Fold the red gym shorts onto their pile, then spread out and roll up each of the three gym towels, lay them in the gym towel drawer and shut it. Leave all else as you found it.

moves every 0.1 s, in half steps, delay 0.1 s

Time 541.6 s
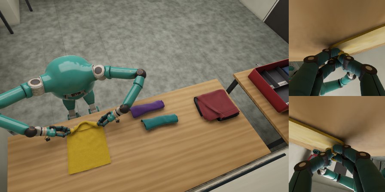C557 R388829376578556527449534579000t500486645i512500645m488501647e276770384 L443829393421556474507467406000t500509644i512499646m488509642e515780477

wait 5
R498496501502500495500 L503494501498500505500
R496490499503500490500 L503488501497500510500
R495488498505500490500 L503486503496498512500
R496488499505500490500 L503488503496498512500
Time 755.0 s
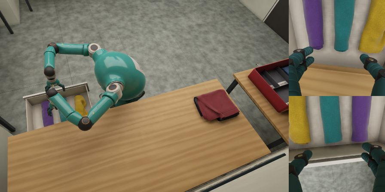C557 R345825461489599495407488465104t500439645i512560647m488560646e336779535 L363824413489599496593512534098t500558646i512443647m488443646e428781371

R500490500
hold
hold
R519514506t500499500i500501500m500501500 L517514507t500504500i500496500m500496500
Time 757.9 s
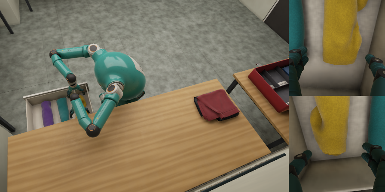C557 R378855471495600498406494467106t500438645i512560647m488561646e336795532 L395854425495600498594505533122t500570646i512431647m488431647e440793365

L502500499
hold
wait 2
R500514500501498497500 L500512500499500498500
R501526502 L502526499501500497500
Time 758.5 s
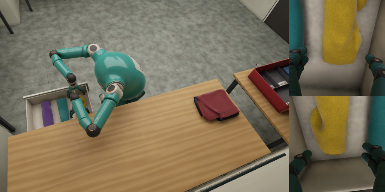C557 R378855471495600498406494467106t500438645i512560647m488561646e336795532 L395854425495600498594505533122t500570646i512431647m488431647e440793365

R503532501501500496500 L502532499501500497500
R504530501501500496500 L502530499501500497500
R503532501503500497500 L503528501501500497500
R503532501 L503530501501500497500
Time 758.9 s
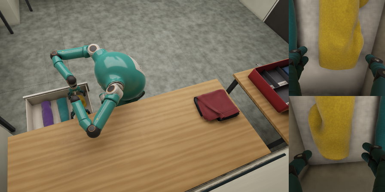C557 R379862472498600499406498466106t500438645i512560647m488561646e336799533 L395861425498600499594503533122t500570646i512431647m488431647e440797365

R503530501501498497500 L503530501501500496500
R503528501501498496500 L502528499501500497500e497508503
R500518500 L500518500501500497500
R500506500 L500506500
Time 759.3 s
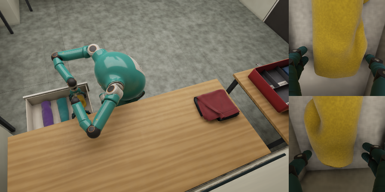C557 R379868472500600500406500465106t500438645i512560647m488561646e337804533 L396867425500600499594500533122t500570646i512431647m488431647e439800365

hold
hold
Rt500505500i500496500m500495500 Lt500496500i500504500m500504500
Rt500513500i500488500m500487500 Lt500488500i500512500m500512500
Ri500488500 Lm500512500
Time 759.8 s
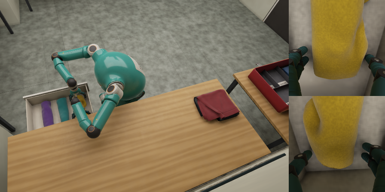C557 R379868472500600500406500465101t500440645i512559647m488559646e337804533 L396867425500600499594500533118t500568646i512433647m488433647e439800365

Ri500488500m500487500 Lt500491500i500511500m500512500
Rt500504500i500488500m500487500 Lt500495500i500511500m500512500
Rt500503500i500488500m500488500 Lt500496500i500512500m500512500
Rt500505500i500488500m500488500 Lt500495500i500511500m500512500
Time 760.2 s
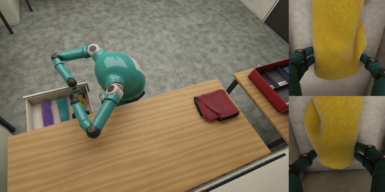C557 R379868472500600500406500465075t500451645i512544647m488543646e337804533 L396867425500600499594500533091t500557646i512448647m488448647e439800365

Rt500508500i500488500m500488500 Lt500493500i500512500m500512500
Rt500509500i500488500m500488500 Lt500492500i500512500m500512500
Rt500510500i500488500m500488500 Lt500491500i500512500m500512500
Rt500512500i500488500m500489500 Lt500491500i500512500m500512500
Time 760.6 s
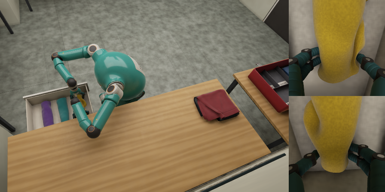C557 R379868472500600500406500465054t500459645i512530647m488529647e337804533 L396867425500600499594500533070t500549646i512461647m488462647e439800365

Rt500512500i500495500m500495500 Lt500491500i500512500m500512500
Rt500512500i500495500m500496500 Lt500491500i500512500m500512500
Rt500512500 Lt500489500i500511500m500505500
Rt500502499i500495499m500496499 Lt500488500i500506500m500506500
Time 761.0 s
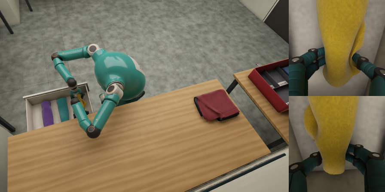C557 R379868472500600500406500465034t500472646i512523647m488522647e337804533 L396867425500600499594500533048t500540646i512474647m488474647e439800365

Rt500505498i500491498m500492498 Lt500488499i500505499m500505499
Rt500507498i500489498m500489498 Lt500487499
Rt500508498i500491498 Lt500497499i500505499
Lt500495499i500508499m500506499
